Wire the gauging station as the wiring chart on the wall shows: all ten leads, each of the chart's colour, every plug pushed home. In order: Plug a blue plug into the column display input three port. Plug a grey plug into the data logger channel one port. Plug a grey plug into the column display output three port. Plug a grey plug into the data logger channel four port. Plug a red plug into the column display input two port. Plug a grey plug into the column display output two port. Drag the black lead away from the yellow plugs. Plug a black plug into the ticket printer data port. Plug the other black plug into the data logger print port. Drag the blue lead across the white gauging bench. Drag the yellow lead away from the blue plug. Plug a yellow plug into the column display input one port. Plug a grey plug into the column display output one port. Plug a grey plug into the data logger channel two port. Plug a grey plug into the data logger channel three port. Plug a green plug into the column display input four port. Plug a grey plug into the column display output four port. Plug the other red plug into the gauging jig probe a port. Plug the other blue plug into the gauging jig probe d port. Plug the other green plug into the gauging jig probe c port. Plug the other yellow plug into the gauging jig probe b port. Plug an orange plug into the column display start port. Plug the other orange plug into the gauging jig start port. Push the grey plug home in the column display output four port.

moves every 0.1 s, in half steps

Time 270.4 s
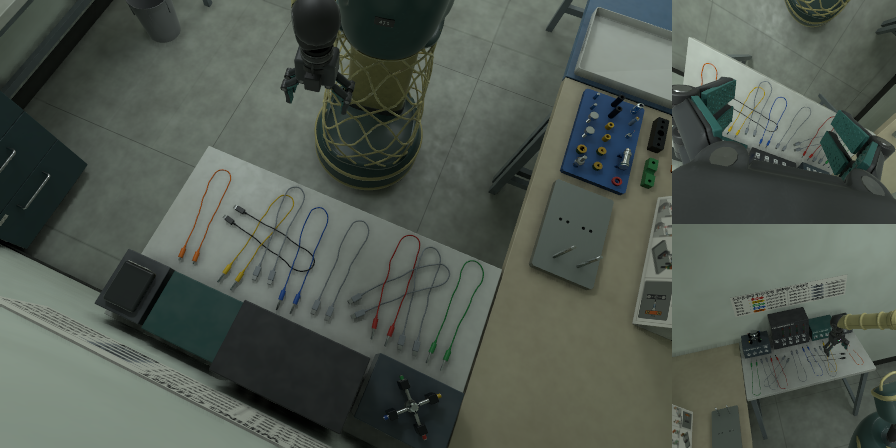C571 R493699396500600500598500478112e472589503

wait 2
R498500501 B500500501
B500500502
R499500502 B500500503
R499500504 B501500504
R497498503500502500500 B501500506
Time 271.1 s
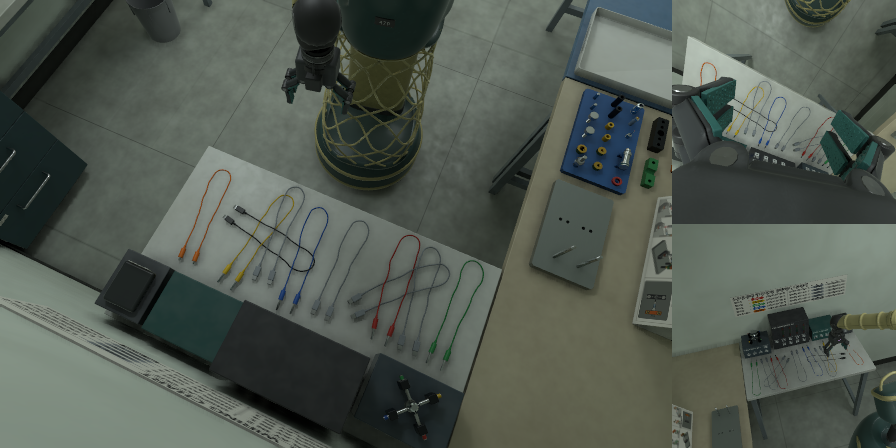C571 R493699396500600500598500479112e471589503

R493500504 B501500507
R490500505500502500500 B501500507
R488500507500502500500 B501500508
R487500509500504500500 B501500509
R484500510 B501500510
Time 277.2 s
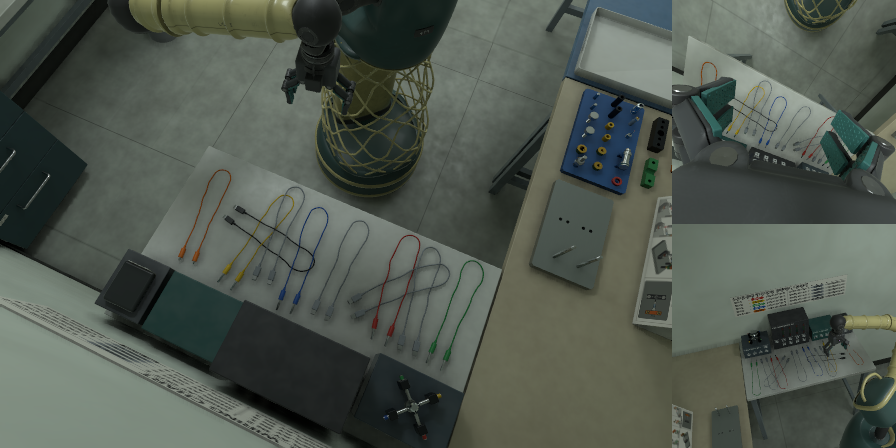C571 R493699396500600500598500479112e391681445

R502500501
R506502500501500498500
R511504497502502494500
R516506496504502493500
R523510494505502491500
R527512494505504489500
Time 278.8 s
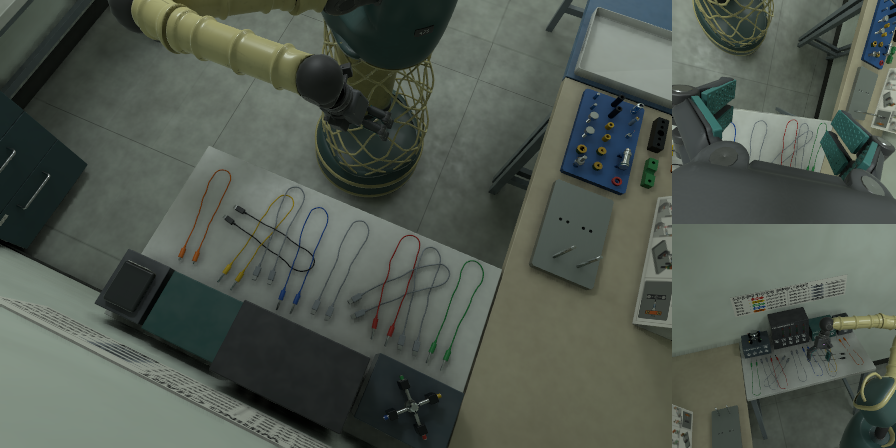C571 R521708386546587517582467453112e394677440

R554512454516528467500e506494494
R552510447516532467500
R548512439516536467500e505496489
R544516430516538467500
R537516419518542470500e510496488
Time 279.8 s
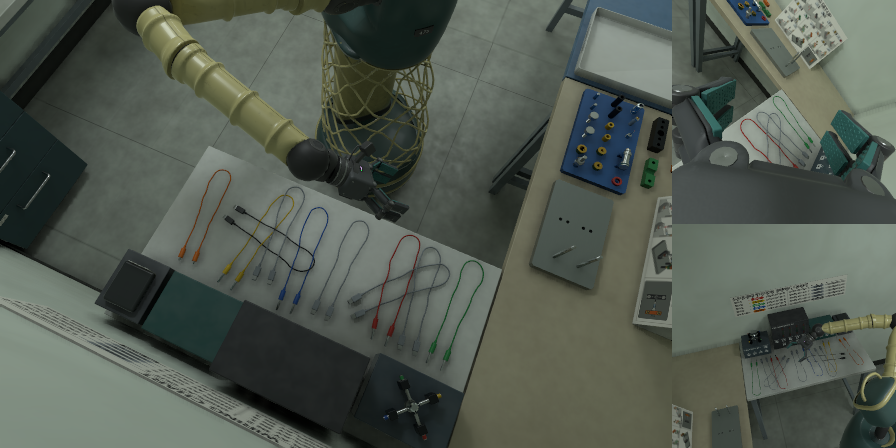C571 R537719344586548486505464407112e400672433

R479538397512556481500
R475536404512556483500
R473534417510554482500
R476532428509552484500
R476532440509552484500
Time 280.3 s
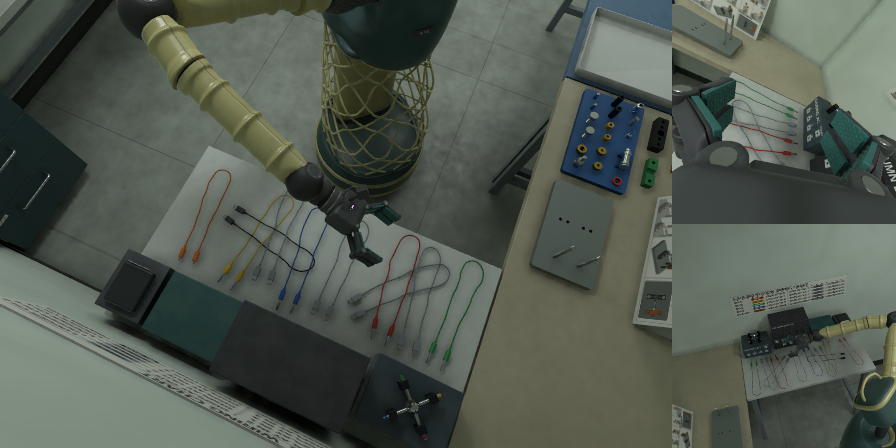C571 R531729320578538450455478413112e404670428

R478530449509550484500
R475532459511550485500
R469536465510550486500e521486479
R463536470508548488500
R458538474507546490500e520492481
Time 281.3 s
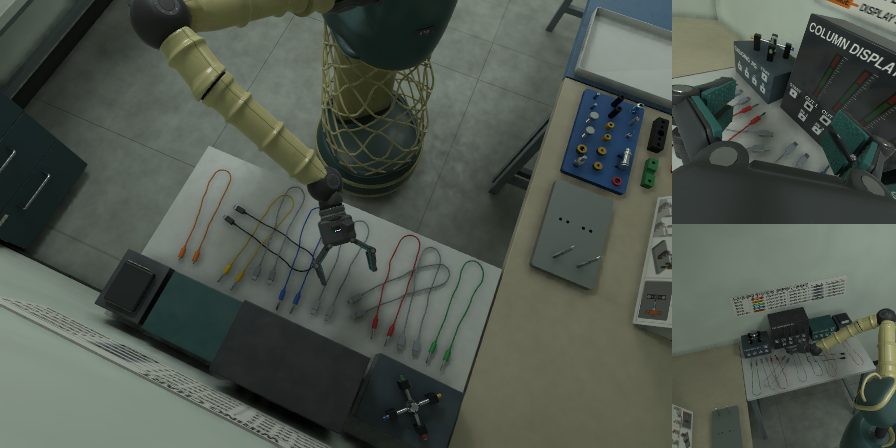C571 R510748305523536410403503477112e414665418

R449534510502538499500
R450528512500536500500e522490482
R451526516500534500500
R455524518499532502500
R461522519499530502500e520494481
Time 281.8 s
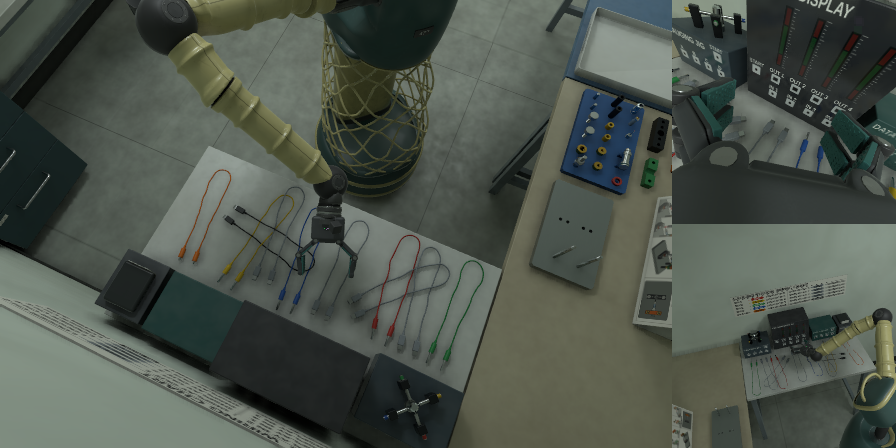C571 R496756308494537407400504508112e418665415

R464518521499528504500
R466514521499524504500
R469512520499522504500e514496490
R474508517499518504500
R481508515499516504500
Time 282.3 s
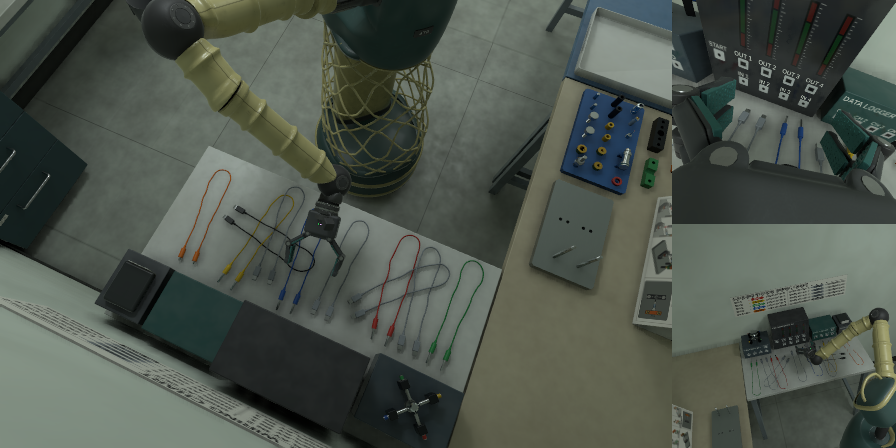C571 R487760313474535410404501528112e422664411

R483506514499514502500
R486504512499510502500e509496492
R489502509499508502500
R494500506
R499500504
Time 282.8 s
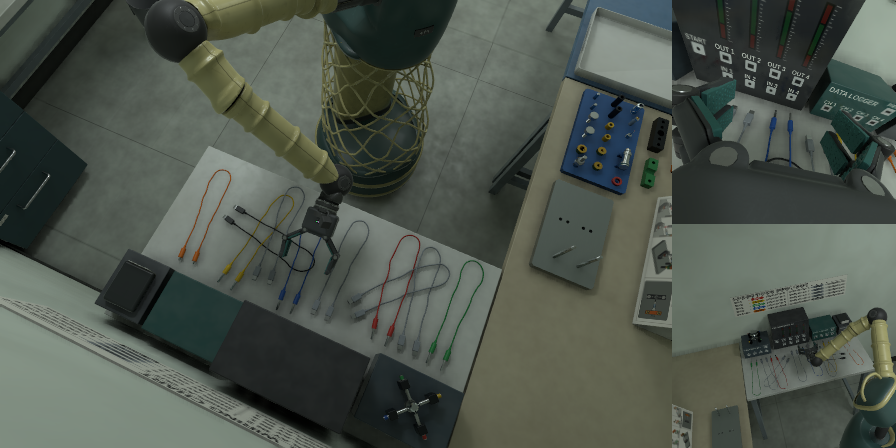C571 R484762316466534413407500537112e423663410

hold
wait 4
R501498502
hold
hold
hold
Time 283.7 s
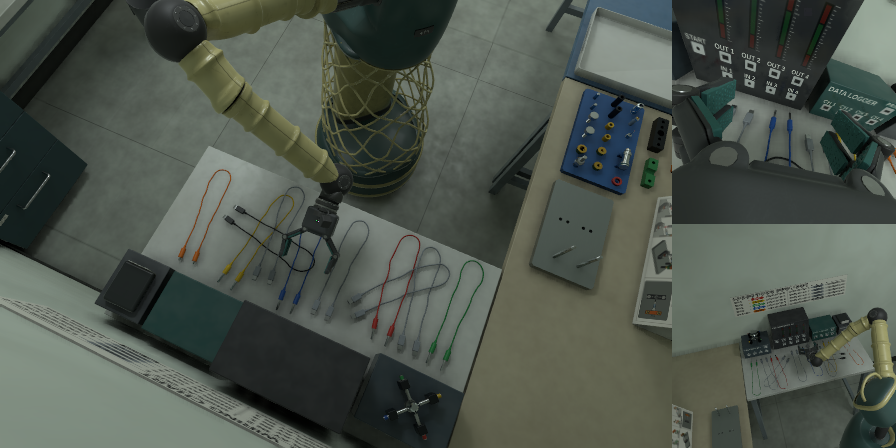C571 R484762316466534413407500537112e423663410

R499508489500502500460
R494518479500502500460
R490526470500500500460
R488532465500498500460
R488534465500498500463
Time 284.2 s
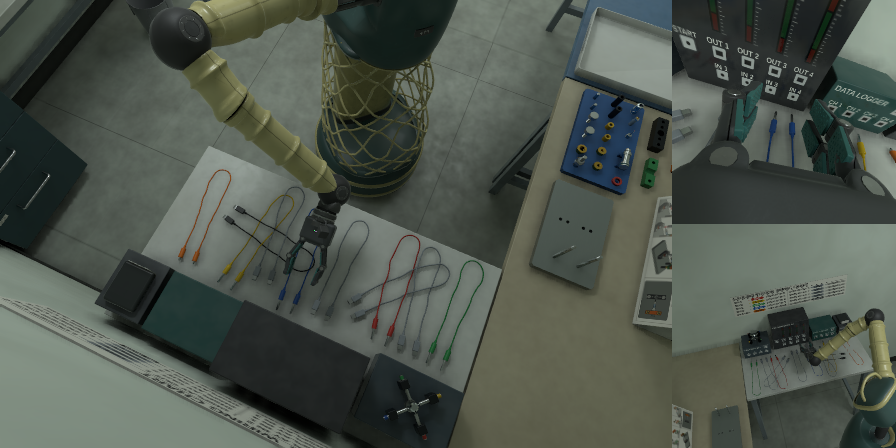C571 R482767310465535413407500537055e425666407

R490534465
R490532472
R492530477
R495528484
R495528488e515512484
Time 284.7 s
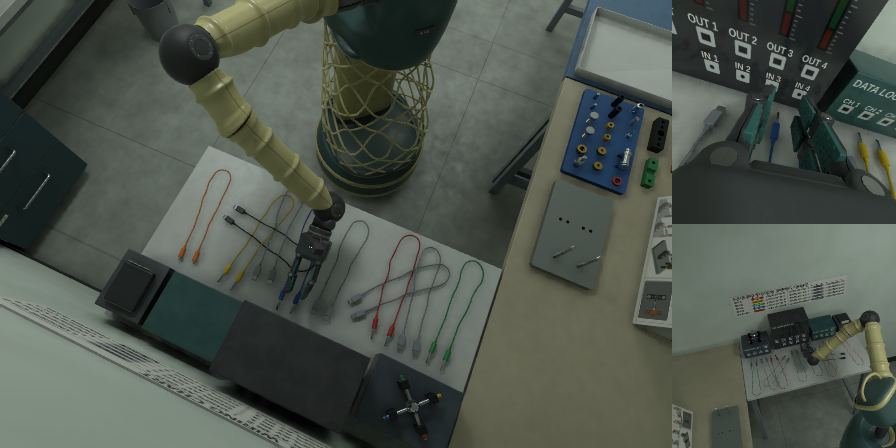C571 R479776302465535413407500537032e429671402

R496528493
R497524497
R500512500
R502504501
hold
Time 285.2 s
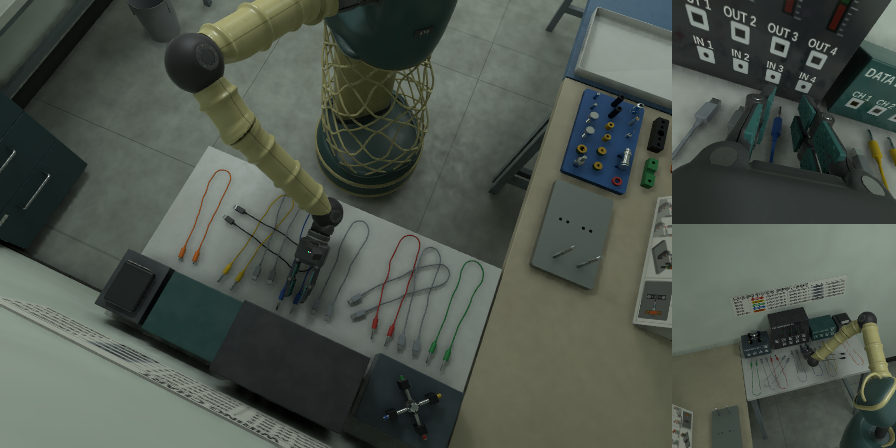C571 R478781301466535413407500537032e431674399

hold
R501506502
R501516502
R501518502
R502516501
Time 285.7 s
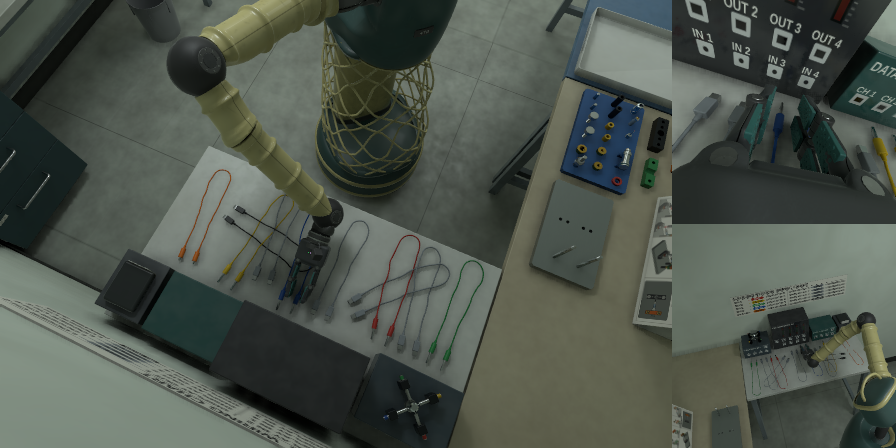C571 R478784301466535413407500537032e431675398

R502512501
R501510502
hold
hold
R502498501500500500475
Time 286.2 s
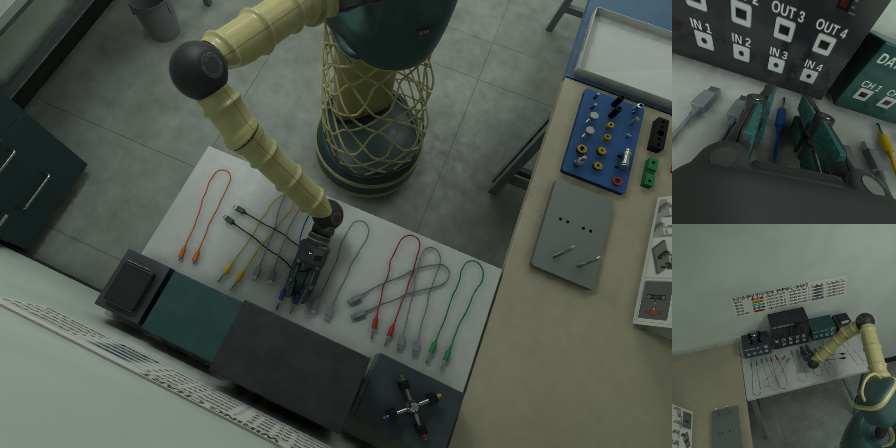C571 R478786302466535413407500537032e432677397

hold
hold
hold
hold
hold
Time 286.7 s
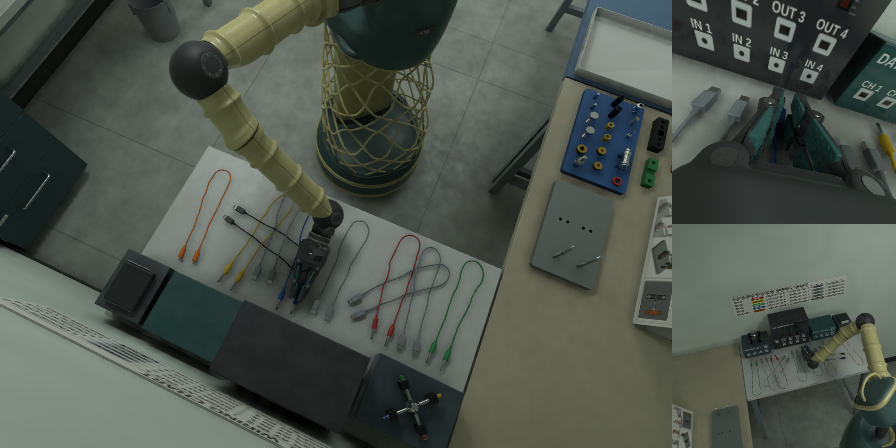C571 R479786302466535413407500537013e432677397

hold
R500484500
R500472500
R506466495500502500500
R511470491
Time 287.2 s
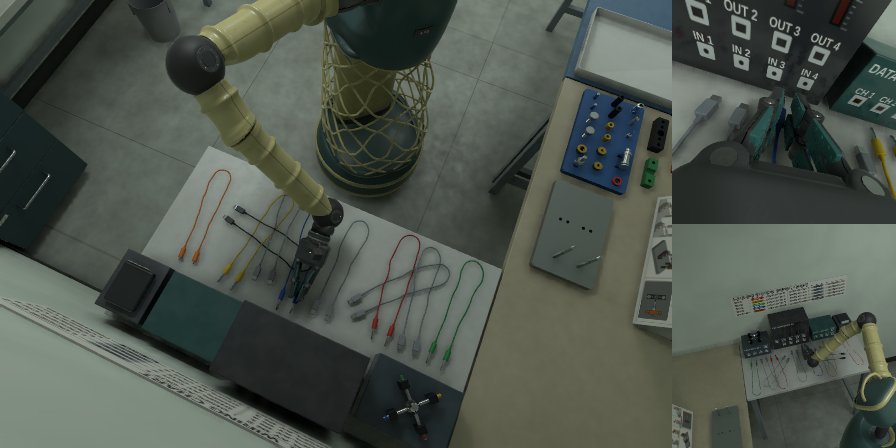C571 R479782301465535413407500537013e431674399

R517478484499504502500
R518484481500504500500
R517488480500504500500
R513492483
R510496486500502500500
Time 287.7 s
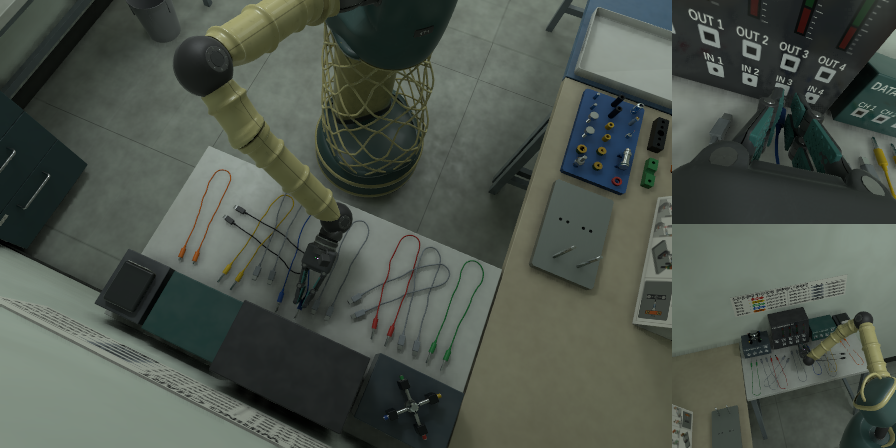C571 R483778296463535414408500540013e436672396

R505496489
R500498492
R497498495
R499500498
hold
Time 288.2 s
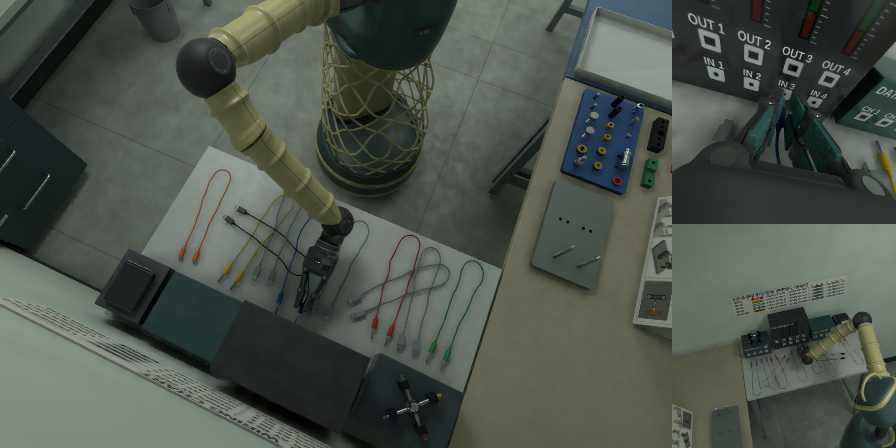C571 R483778294462535414409500540013e437672395

R502498501
hold
hold
hold
hold
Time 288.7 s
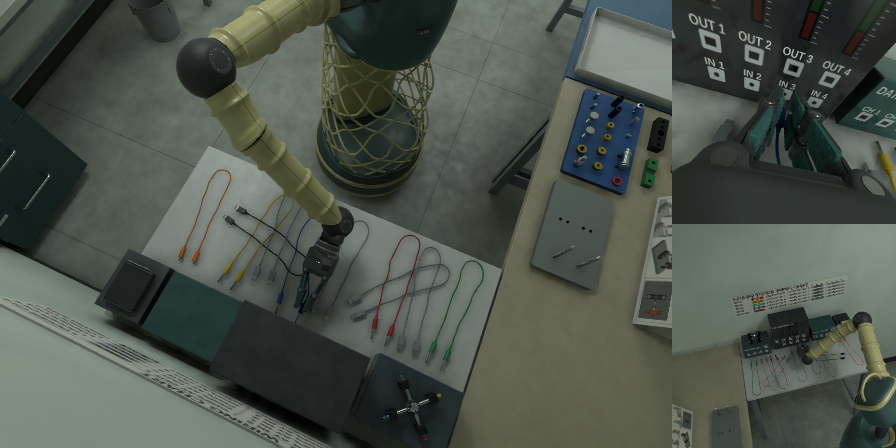C571 R483778294462535414409500540013e437672395

hold
hold
R499498496e507496498
R497498491
R497498489
R497498491
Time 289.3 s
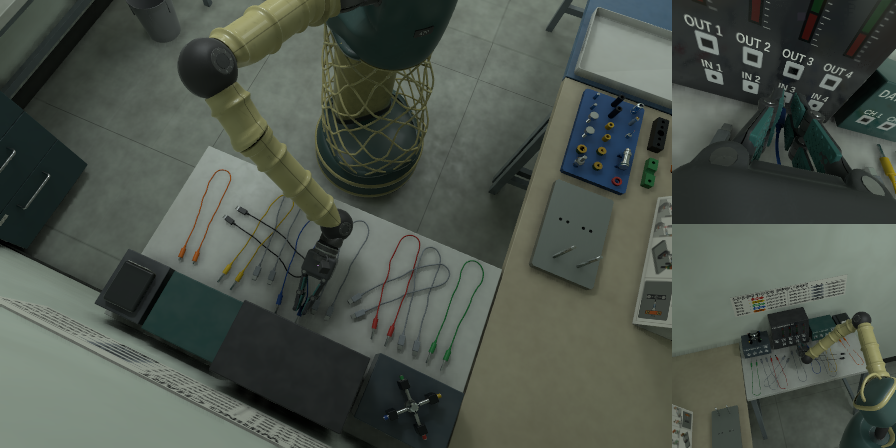C571 R482778292462535414409500541013e438672395

R496498493
R498498493
hold
R501498498
hold
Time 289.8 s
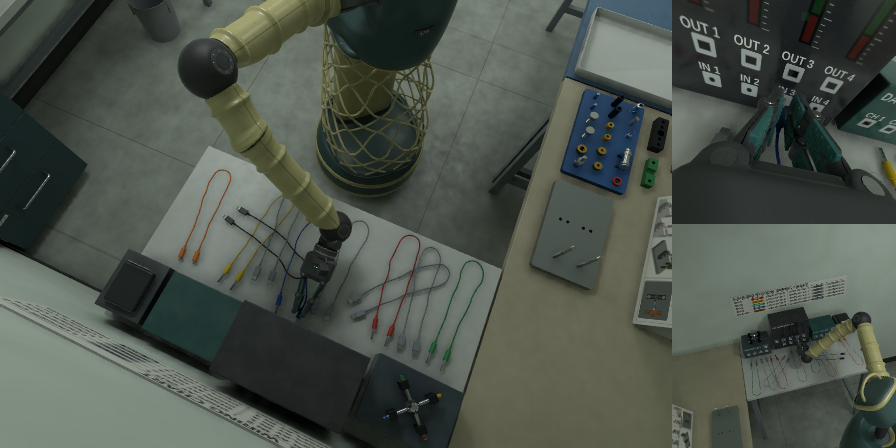C571 R482777291462535414409500540013e438672395

hold
hold
R499498498
R496498493
R495498488
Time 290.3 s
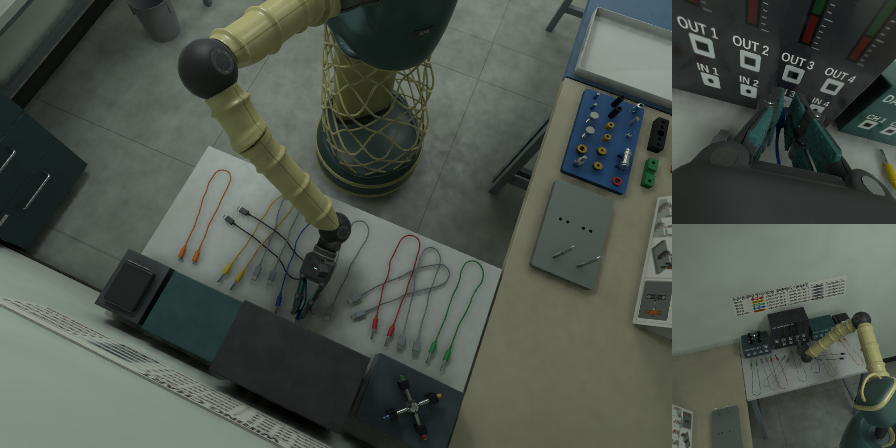C571 R481777290462535414408500540013e438672395

R495498488
R495498488
R495498488
R495498488
R494498486
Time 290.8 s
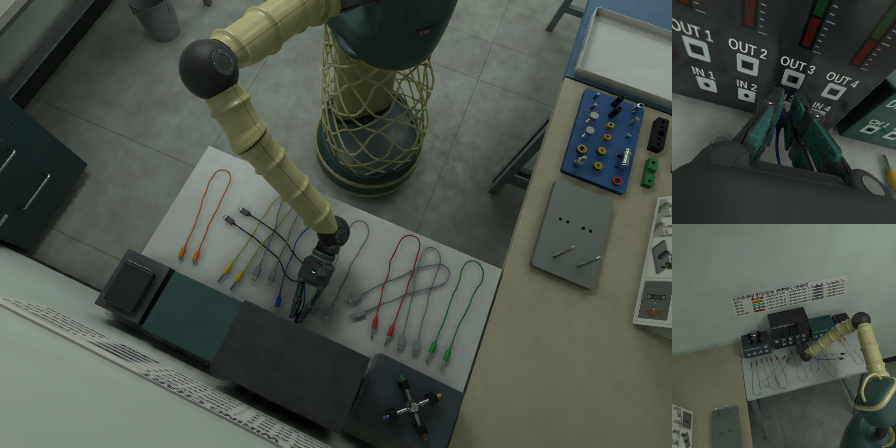C571 R480777287462536415409500540013e438673394

R493498483
R491500481
hold
hold
hold
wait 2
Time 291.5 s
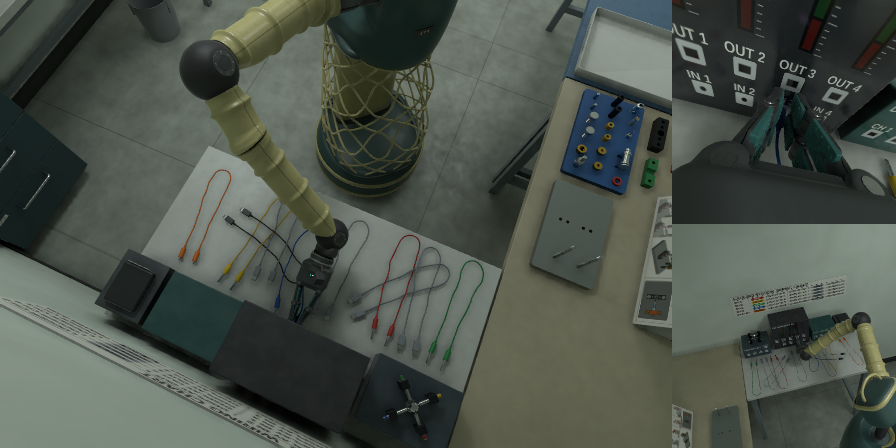C571 R479777285462536415409500540013e439673394

R497500491
R497500489
R497500491
hold
hold
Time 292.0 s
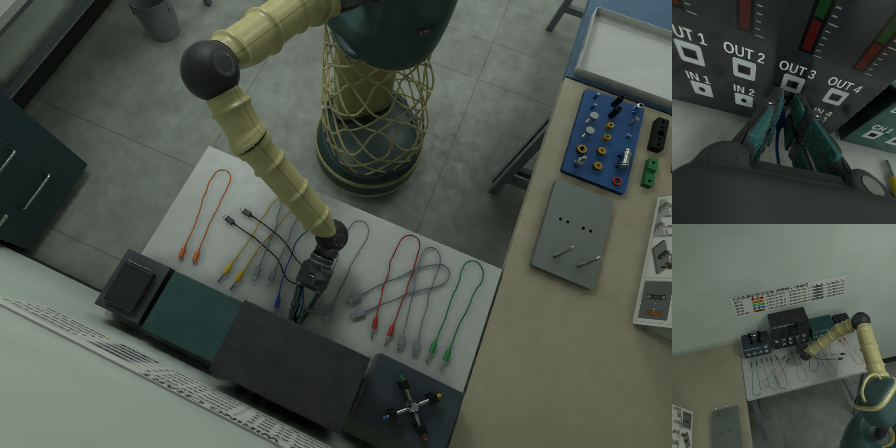C571 R479777285462536415409500541013e439673394

R497500491
hold
R498500493
R499500498
R502500501
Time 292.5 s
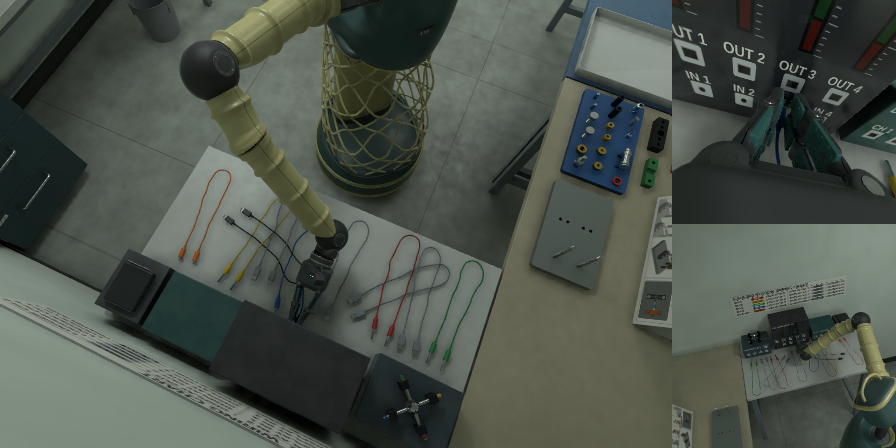C571 R479777285462535415409500541013e439673394

R503500503
hold
hold
hold
hold
hold
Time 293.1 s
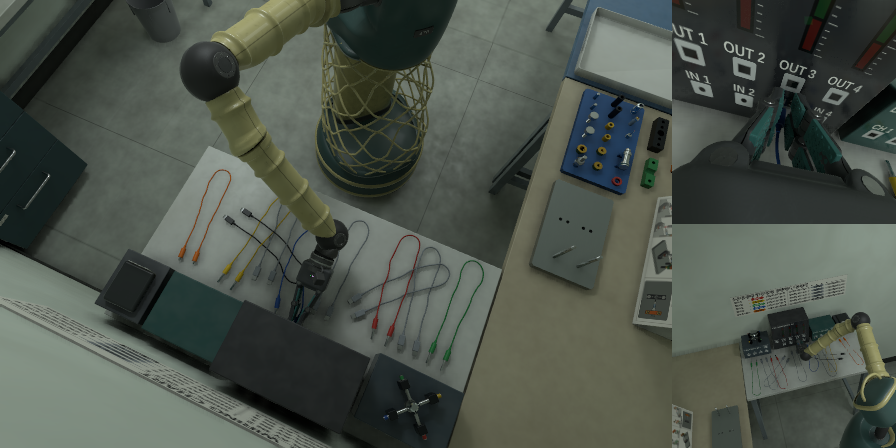C571 R479778285462535414409500541013e439673394

R503498503500500500516
hold
hold
hold
R501498504
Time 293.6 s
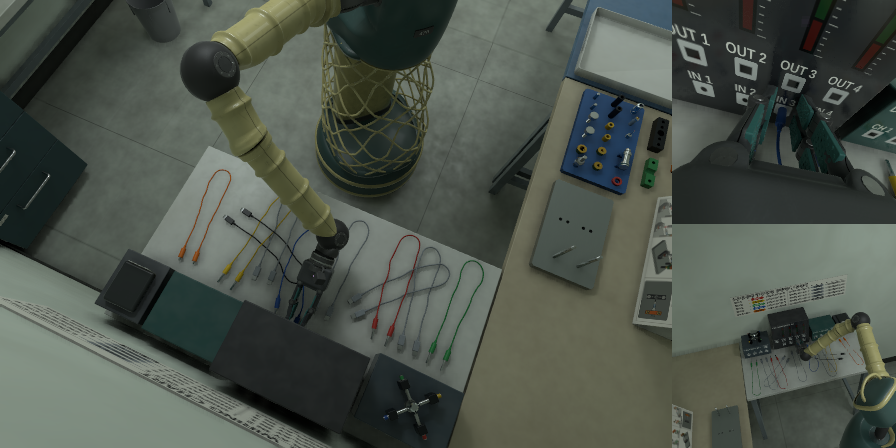C571 R480777285462535414409500541029e439673394

R505494512
R512486522
R517474534
R517468541
R509468547e480476523
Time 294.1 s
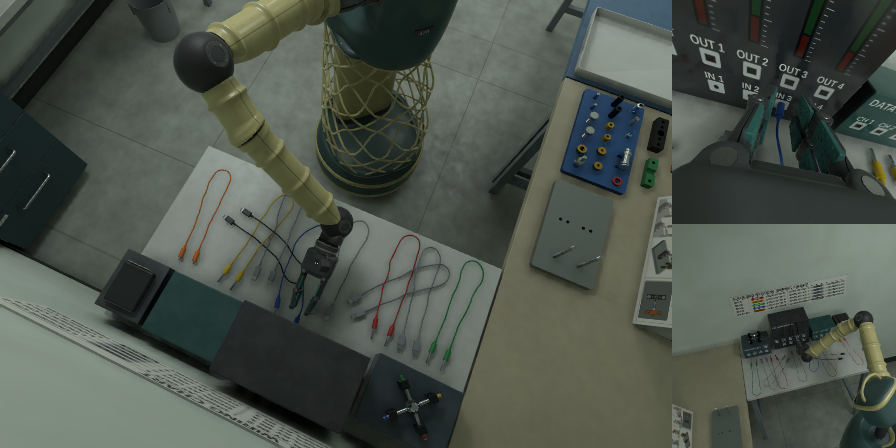C571 R483772293462535414409500540029e436670397

R499468544
R496478528500500500500
hold
R502500501
hold
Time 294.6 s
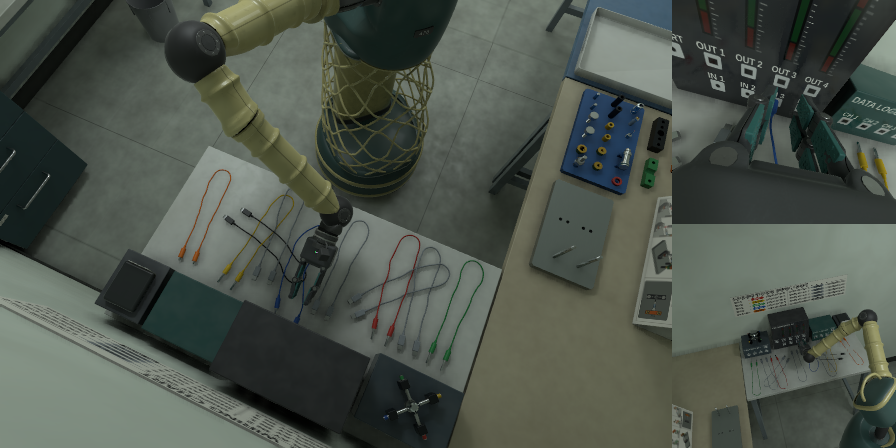C571 R482769298462535414408500540029e432667401

R496498505
R475496526500498500500
R452496548500496500500
R441496557500496500500e425508561
R439498555500496500500
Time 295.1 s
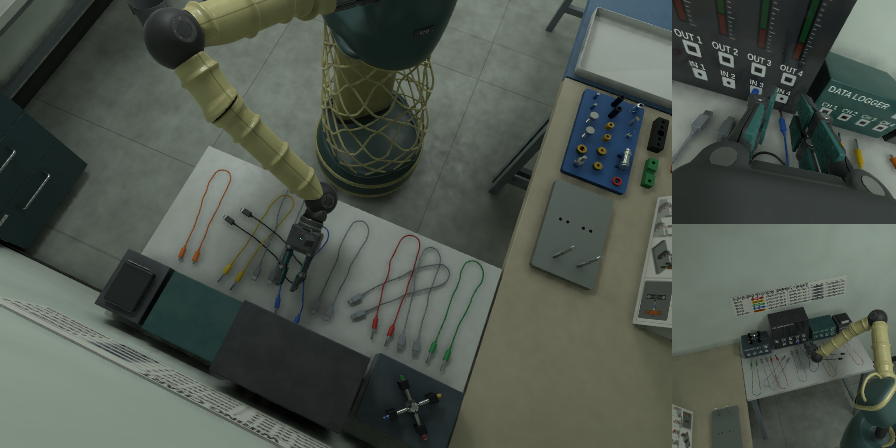C571 R472768308465535413407500538029e421669410

R447498551499496502500
R449500549499496502500e434518566
R451498546
R451500544498498499500
R459502540e455512557
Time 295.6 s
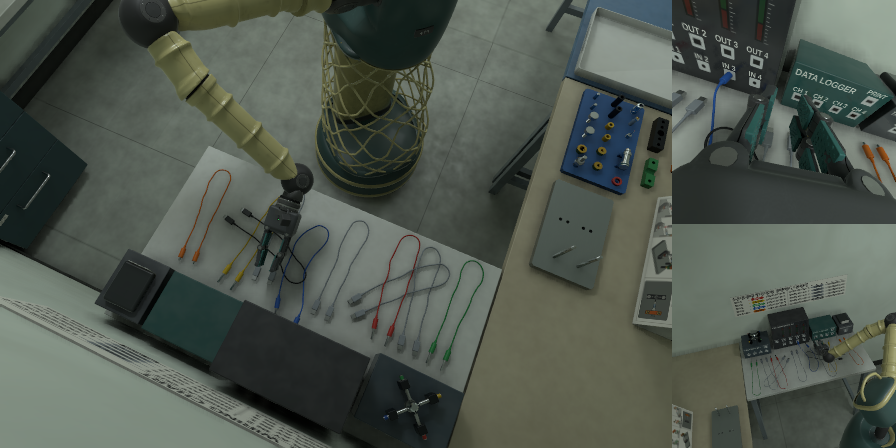C571 R458768320468535412406501534029e403674428

R463502533499498502500
R472506523499498502500
R477512514e500484506
R484518505500500500500e514478490
R489520496e516486482
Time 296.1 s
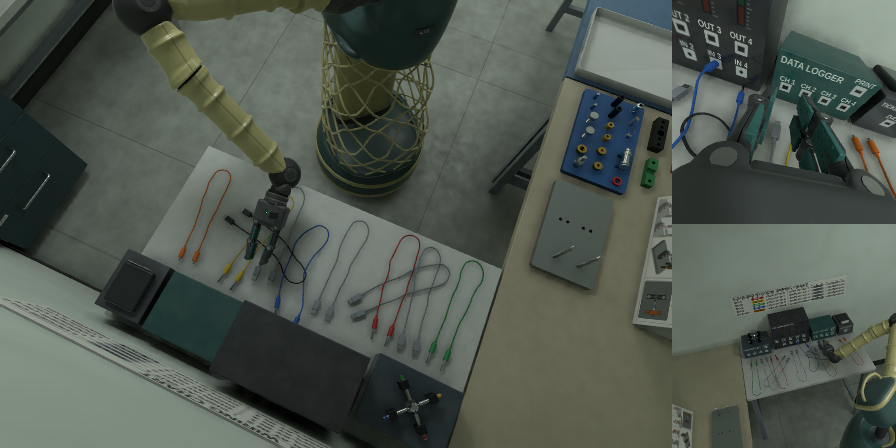C571 R451772324469534411406500533029e400671433

R492524491
R493522489
R494522492
R497516491
R500508494
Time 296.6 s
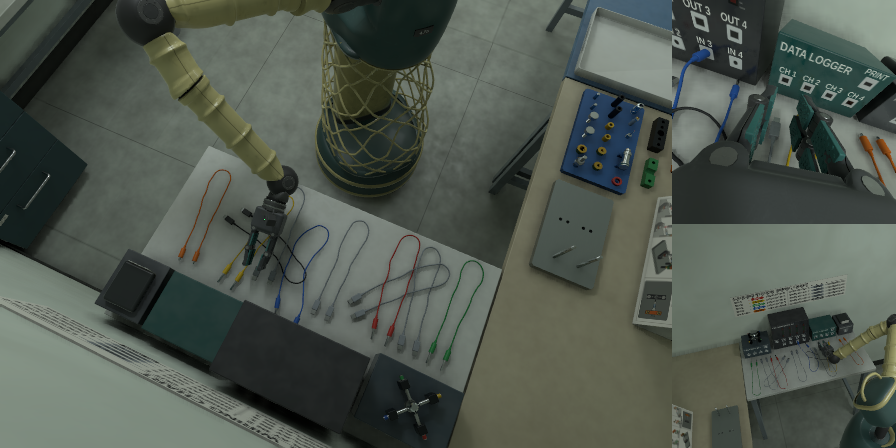C571 R449778322469534411406500533029e400675430

R502502499
hold
hold
R502510501
R502520501
R500526500
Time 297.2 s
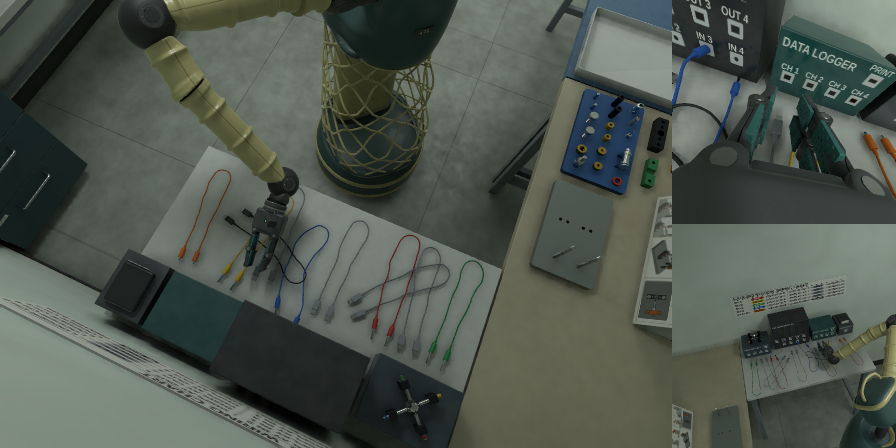C571 R450780322469534411406500533029e400678429

R498524499
R500522500e503514490
R502518501
R502514501
R500510500
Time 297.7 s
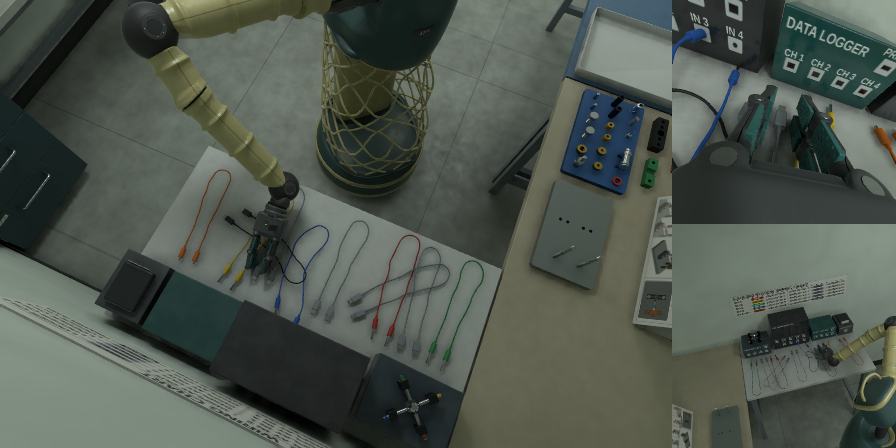C571 R449786321469534411406500533029e400682427

hold
R502500501
R502498501500500500479
hold
hold
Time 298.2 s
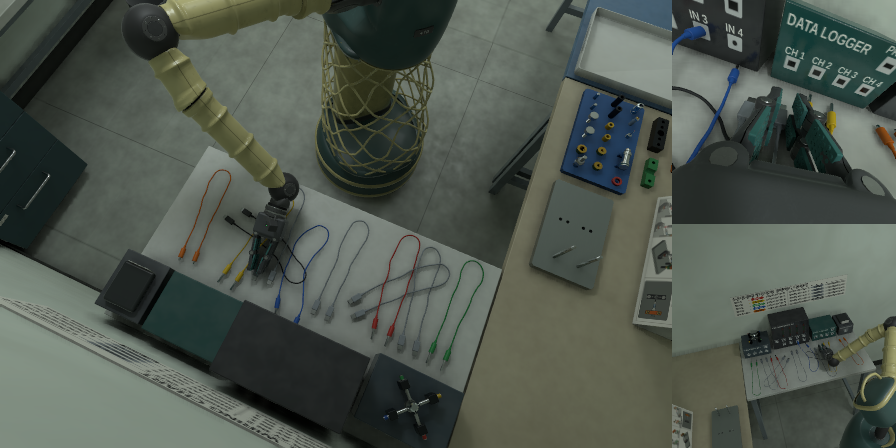C571 R449786321469534411406500533015e400683427

R501500502
hold
hold
hold
R500486500
R501472498
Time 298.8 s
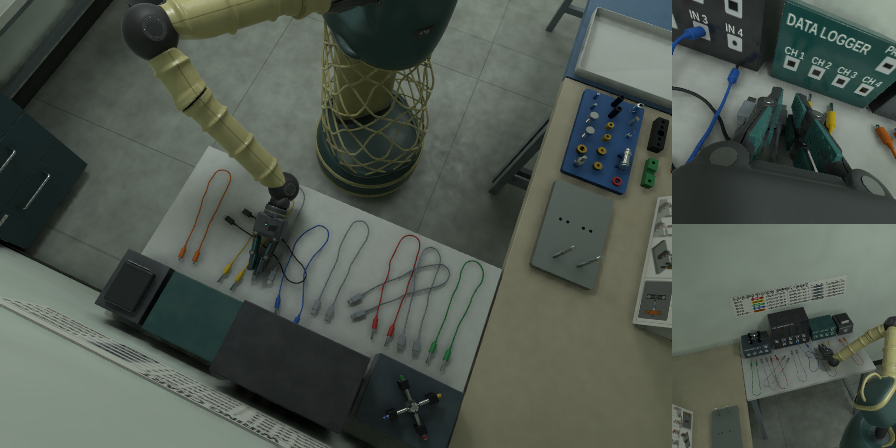C571 R449786321469534411406500533015e400683428

R502464488499502502500
R499468477498504501500
R495478467496506501500
R493486467495508503500
R493488467495508503500e521494473
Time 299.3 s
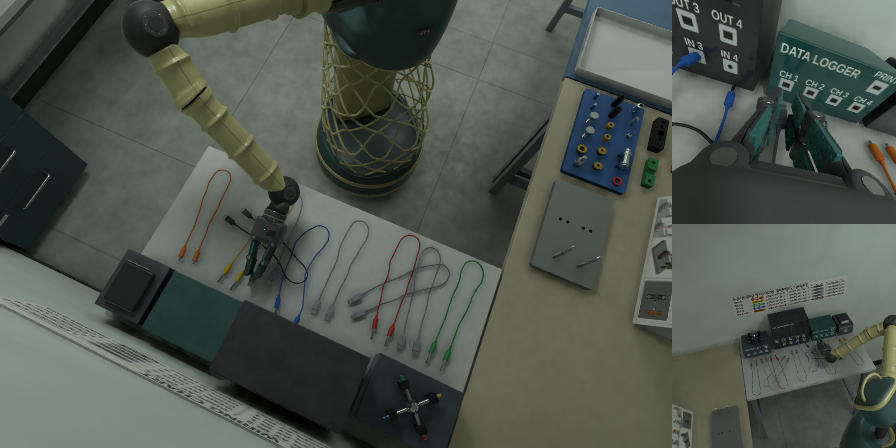C571 R448779315465532412407500537015e402680425

R495492469498506501500
R494492473498504501500
R494494479
R495496484
R495500488
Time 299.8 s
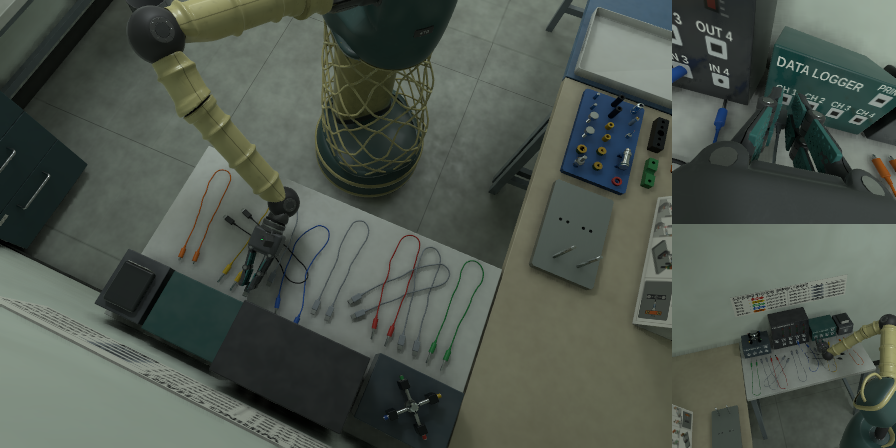C571 R446778308462530413408500540015e406679421

R497498491
R497496491
hold
hold
hold
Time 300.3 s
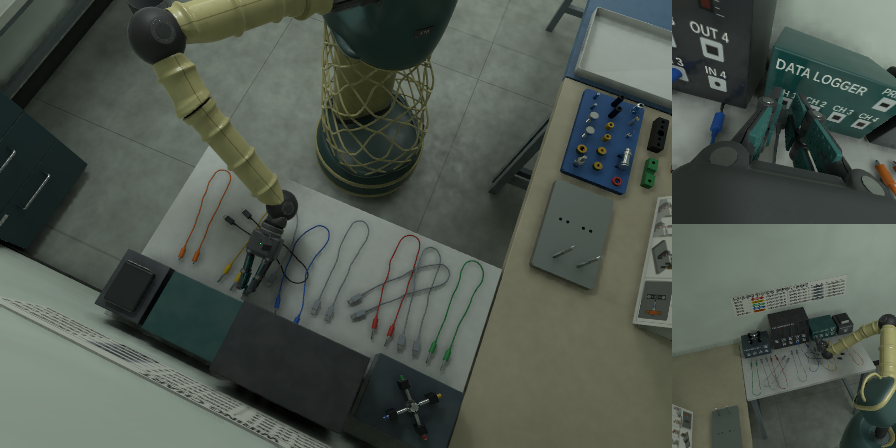C571 R445778306462530413408500540015e406679421

hold
hold
R499500496
R495500488
R495500488
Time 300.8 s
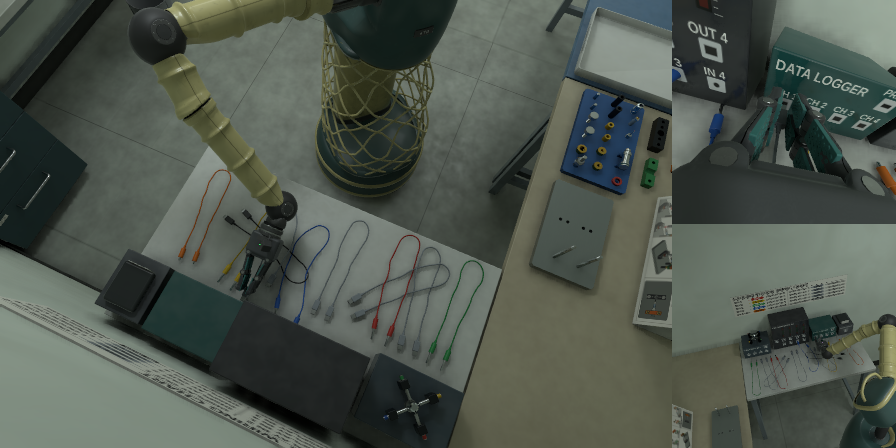C571 R445778305462530413408500540015e407679420

R499498491
R497498495
R497498495
hold
hold
